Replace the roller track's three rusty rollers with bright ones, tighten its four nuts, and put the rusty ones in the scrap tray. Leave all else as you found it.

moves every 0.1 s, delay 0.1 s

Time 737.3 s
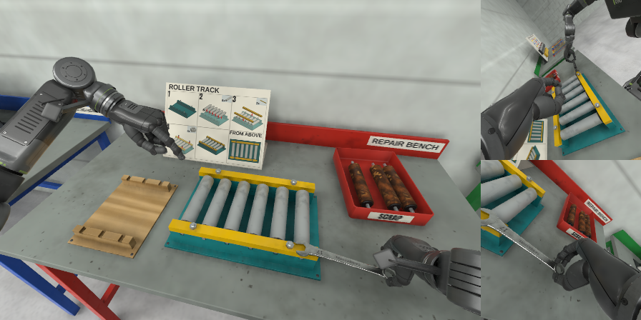C538 R580622306499600500528501596017t515530624i524562625m506563625r490543556l478542550e638556237 L454580354525597495405526519000t532422595i528391621m505460564r490462559l478463555e394570300

R512499497 B500512500
R511499497 B500512500
R512499497 B500513500
R513499497 B500514500
R514499496 B500514500
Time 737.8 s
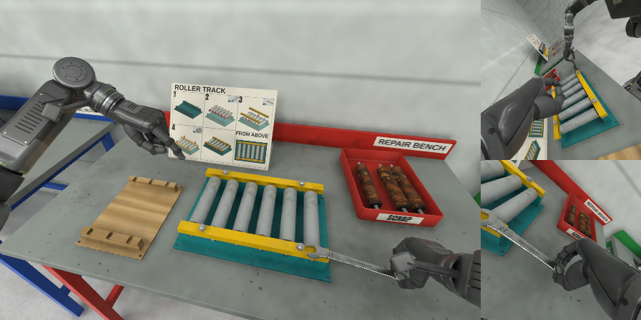C538 R586622304499600500528501596017t515530624i524561625m506563625r490543556l478542550e640557230 L454580354525597495405526519000t532422595i528391621m505460564r490462559l478463555e394570300

R514498496 B500514501
R515499496 B500515501
R515499496 B500516500
R516499496 B500517500
R516499496 B500517500
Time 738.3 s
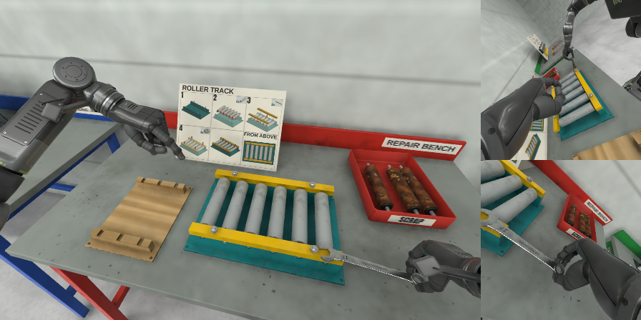C538 R594622303499600500528501596017t515530624i524561625m506563625r490543556l478542550e640557222 L454580354525597495405526519000t532422595i528391621m505460564r490462559l478463555e394570300

R516499496 B500517500
R517499496 B500517500
R518499496 B500518500
R516499496 B500517500
R517499496 B500518500
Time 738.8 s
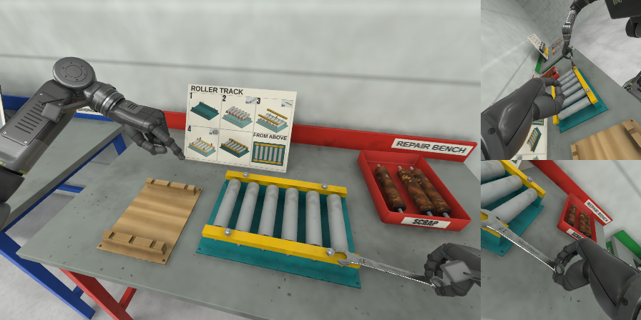C538 R603622301499600500528501596017t515530624i524561625m506563625r490543556l478542550e640557213 L454580354525597495405526519000t532422595i528391621m505460564r490462559l478463555e394570300

R517499496 B500518500
R517499496 B500518500
R517498496 B500518500
R518499496 B500518500
R517499496 B500518500
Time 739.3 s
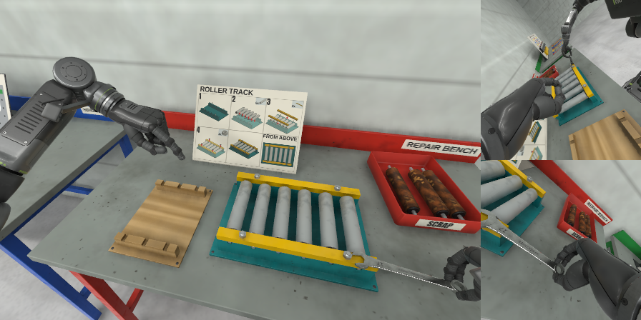C538 R611622299499600500528501596017t515530624i524561625m506563625r490543556l478542550e639557206 L454580354525597495405526519000t532422595i528391621m505460564r490462559l478463555e394570300

R517499496 B500517501
R516499496 B500517501
R517499496 B500517500
R516499496 B500517500
R516499496 B500516500
